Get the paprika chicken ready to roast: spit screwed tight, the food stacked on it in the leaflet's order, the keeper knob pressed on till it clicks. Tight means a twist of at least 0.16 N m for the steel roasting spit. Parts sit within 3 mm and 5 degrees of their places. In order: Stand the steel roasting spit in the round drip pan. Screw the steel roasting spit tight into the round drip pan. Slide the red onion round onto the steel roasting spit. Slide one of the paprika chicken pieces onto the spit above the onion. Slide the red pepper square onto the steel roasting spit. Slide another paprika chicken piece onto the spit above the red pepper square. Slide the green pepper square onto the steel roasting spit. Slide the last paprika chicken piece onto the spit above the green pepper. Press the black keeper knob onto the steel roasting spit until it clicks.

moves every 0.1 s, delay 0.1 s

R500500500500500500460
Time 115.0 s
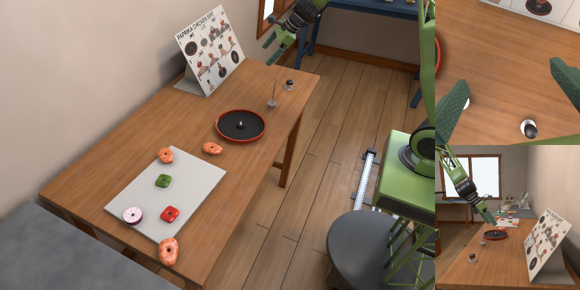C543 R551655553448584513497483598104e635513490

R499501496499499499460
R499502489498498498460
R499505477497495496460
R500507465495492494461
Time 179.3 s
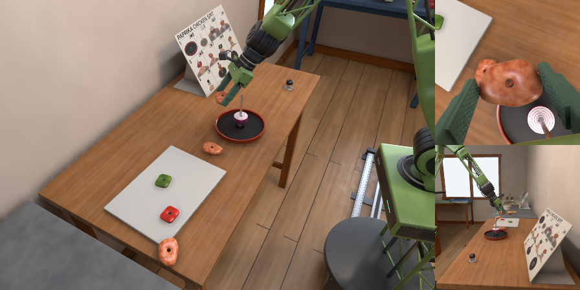C543 R504656479445583491484500599074e606515454

R529497519500501500500
R526500516
R519501511
R512500507
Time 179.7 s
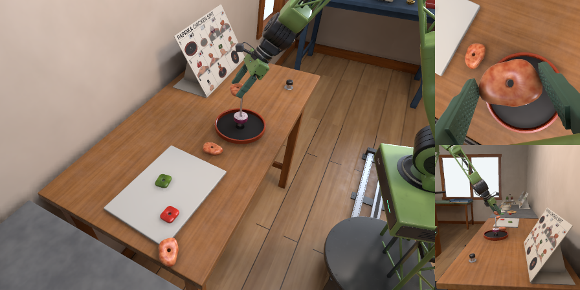C543 R517655487445583492486501599074e615512457

R505500503
hold
hold
hold
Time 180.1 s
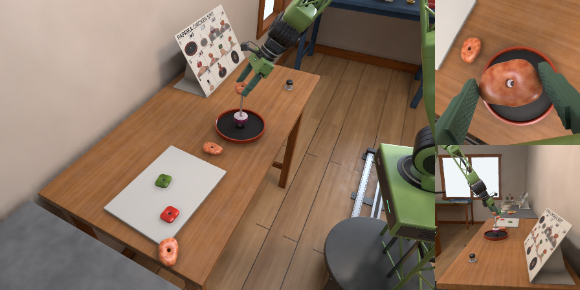C543 R520655489446583492486501599074e617512457

R500503500
R501507501
R501512501
R501516500
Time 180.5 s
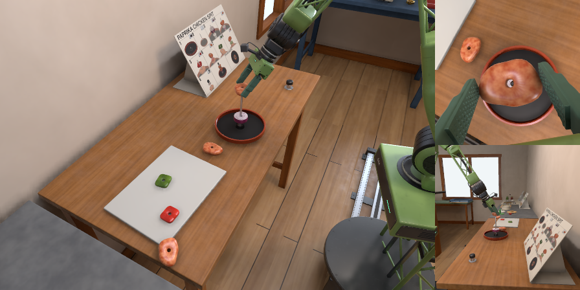C543 R520656489446583492486500599074e616512458

R500525500501500500500
R500532500
R500537500
R500538500
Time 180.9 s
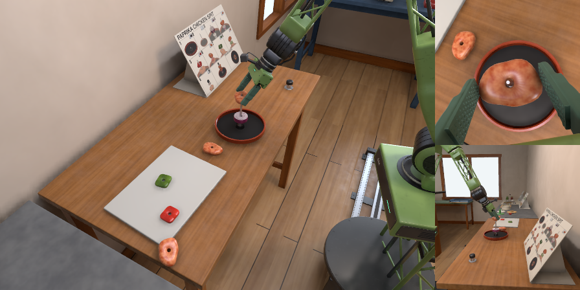C543 R520667489445583492486500599074e608516462

R500535500
R501528500
R500516500
R500508500500500500516
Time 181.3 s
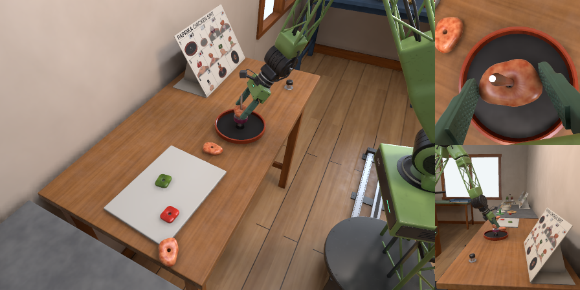C543 R520682489445583492486500599074e596524469

hold
hold
R500500500
hold
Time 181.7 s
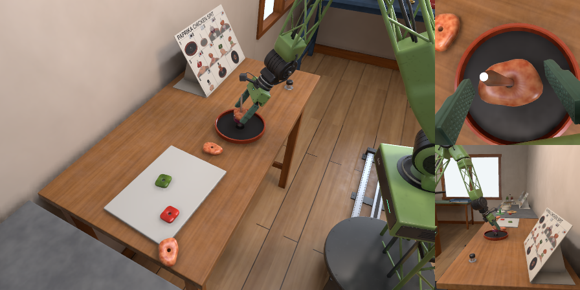C543 R520684489445583492486500599091e595525470

hold
R506496501
R512492501
R519487499500499500500
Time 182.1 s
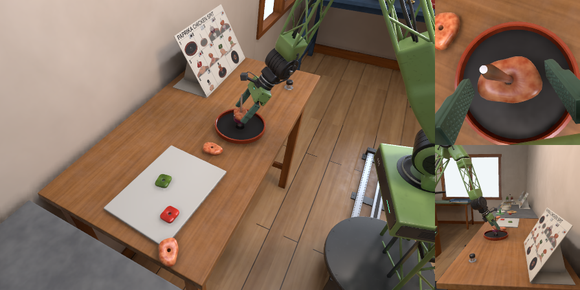C543 R522683489445583493486500599090e596525470

R521484494500498500467
R516484485500496500500
R506488475500495499500
R493494464500493498500
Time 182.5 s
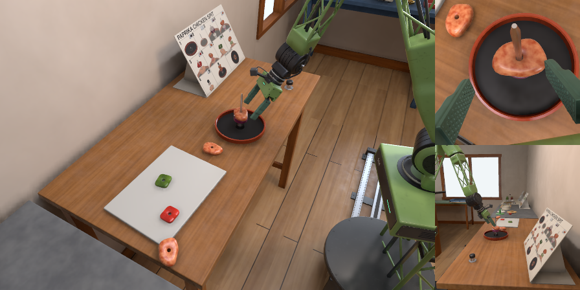C543 R529676484446583490482499598090e604519467

R485497454500491498500
R480499450500490499500
R479498449500490499500
R479499448500490499500
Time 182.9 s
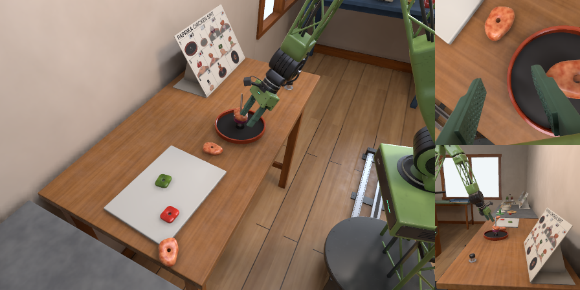C543 R523675464450585484468499595057e602517456

R478500448500490499500
R477500450500490499500
R476500451500490499500
R475502452500490499500
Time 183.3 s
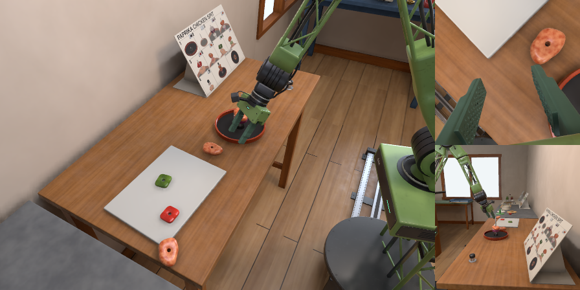C543 R513675441454586477454499589057e596518444

R474504454500490499500
R472505456500490499500
R470506457501490499500
R469507458501490499500
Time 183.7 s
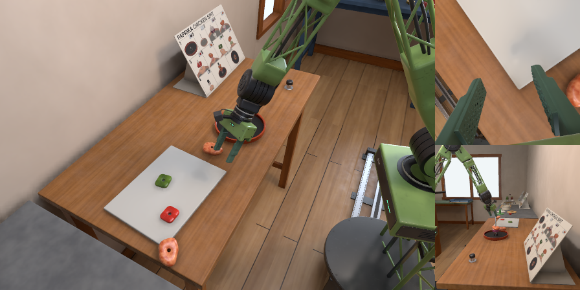C543 R500677421460587471441500581057e587522434

R468509459500490499500
R465510461500490499500
R463511463501490499500
R463513465501491500500
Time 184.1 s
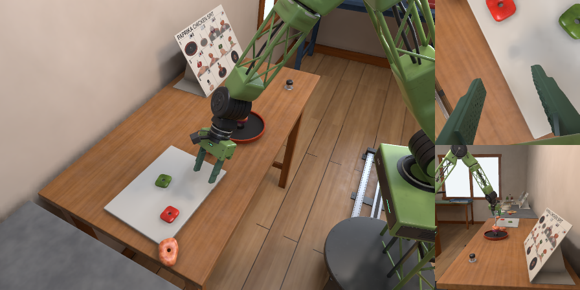C543 R485681403467588467429500571057e575530424

R462514466500491500500
R461514467500491500500
R464514470501492500500
R474510478501494500500
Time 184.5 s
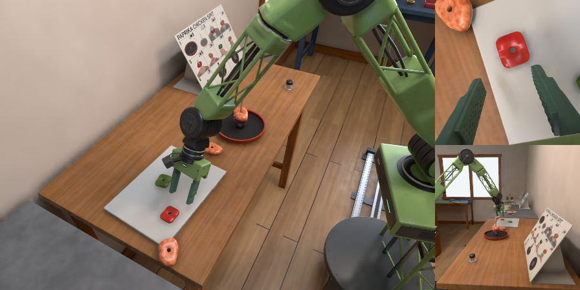C543 R468688388473589464420500560057e561541416

R484506487500496500500
R492501495
R497500498
hold
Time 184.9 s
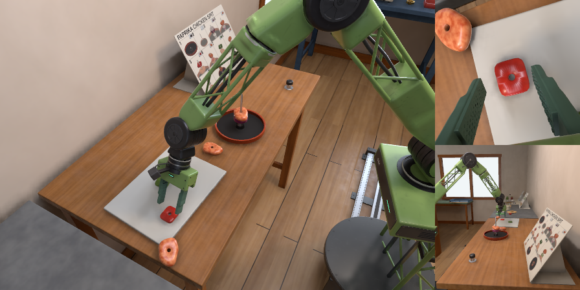C543 R462690383475590463417500556057e555547413

hold
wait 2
R500500501
hold
hold
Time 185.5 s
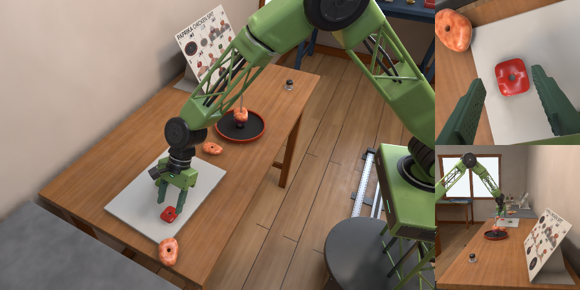C543 R462690383475589463417500556057e555547413

hold
R498507499
R497513498
R496519497
R497519496
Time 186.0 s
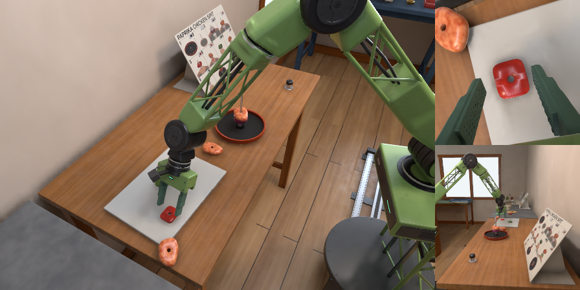C543 R461693382475589463417500556057e553549412

R498515497
R499507499
hold
R500501500
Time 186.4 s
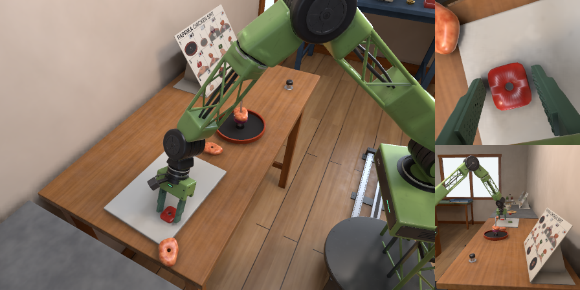C543 R460699381475589463417500556057e549553411

R500501500500500500484
hold
hold
hold
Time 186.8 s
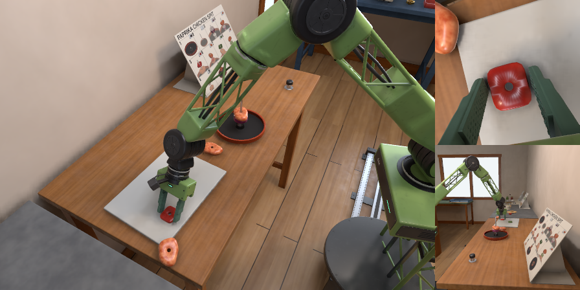C543 R460699381475589463417500556046e549553411

R500499500
R501494501500500500495
R501488502
R502479504
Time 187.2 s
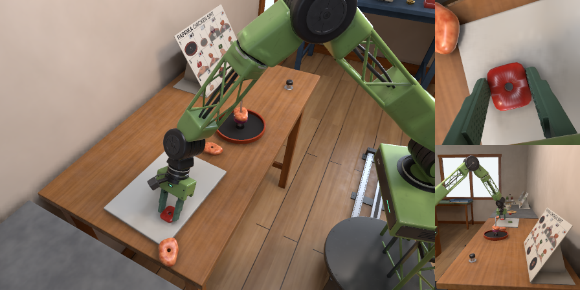C543 R460698381475589463417500556045e550552411

R503474505
R503477504
R501485503
R500493501
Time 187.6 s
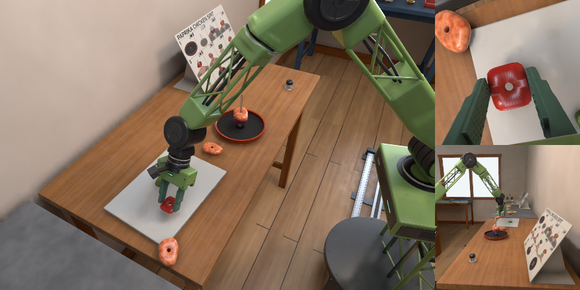C543 R462688383475589463417500556045e555546413

hold
R500500500
hold
R501500501
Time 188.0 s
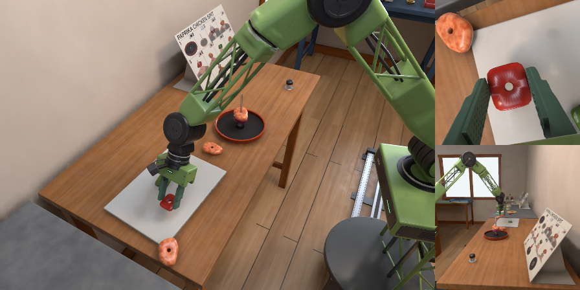C543 R462686384475589463417500556045e556545413

R503498506500501500500
R507496513500503500500
R513491525500505500500
R518488535500507500500
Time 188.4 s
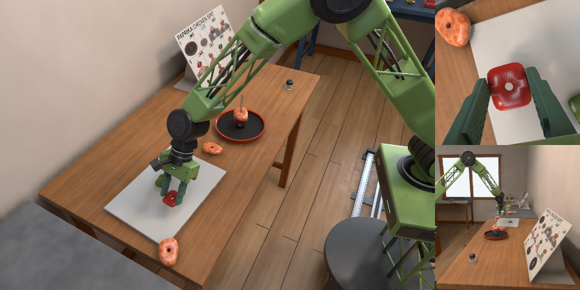C543 R464685388474589464419500559045e558544415

R522486540500509500500
R523486542501509499500
R524486544501509499500
R524486544500510500500
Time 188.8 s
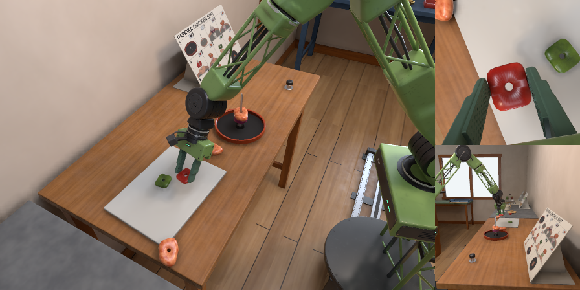C543 R474679406469589468427500569045e567536424

R524485544500510500500
R524485544501509500500
R523486543500509499500
R524486543500509499500
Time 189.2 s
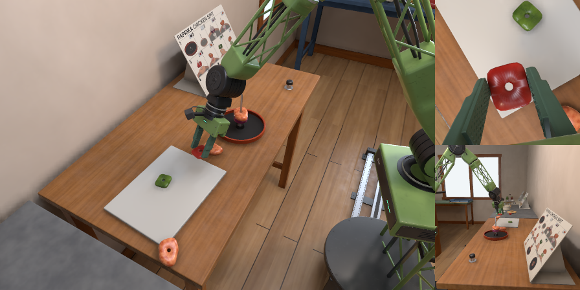C543 R484672426464589473438500579045e579527433

R524486544501509500500
R524485544501510500500
R523486544500510500500
R524486544500509500500
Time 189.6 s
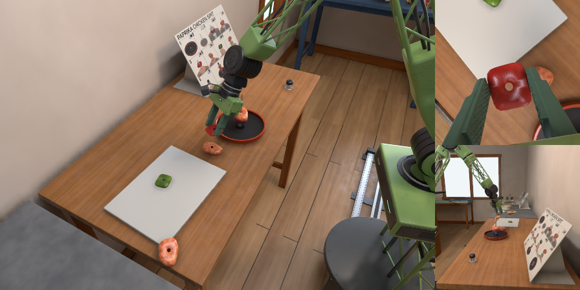C543 R495666445461589478451500587045e590521441

R524486543500509499500
R524487543500509499500
R523489542501508500500
R522490540501507500500
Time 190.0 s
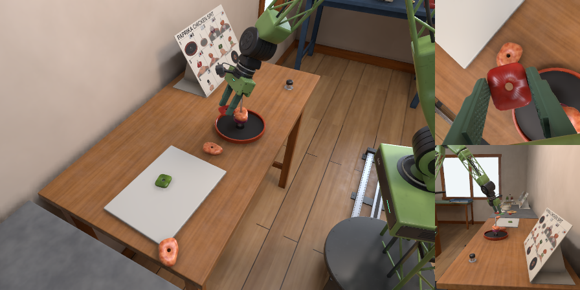C543 R506660465458589483463500593045e602516448

R521493537500505499500
R520496535500504499500
R518498532
R516499528
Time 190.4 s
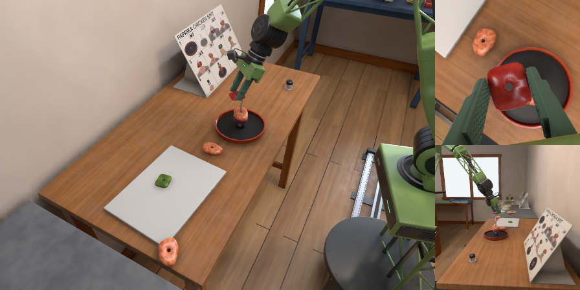C543 R515657481457589486470500595045e610514454

R511501520
R507501512
R503501505
hold
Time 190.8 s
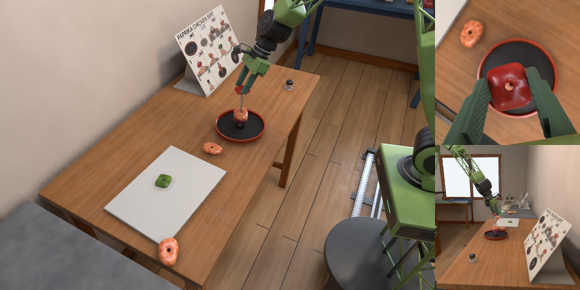C543 R520657489458590487470500595045e613513459

hold
hold
R500504500
R500508500500500501500
